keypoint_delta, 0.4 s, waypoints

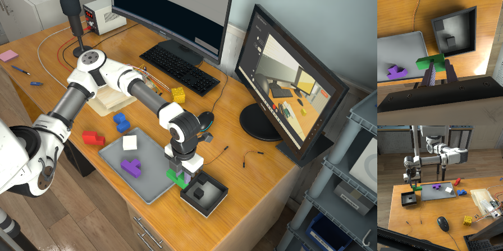R -3 799 541, -1 100 0, 75 1 -66, 24. Base. Camera 1661, 1 73 69, 100 -2 0

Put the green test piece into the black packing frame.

R560504448513500494495499510
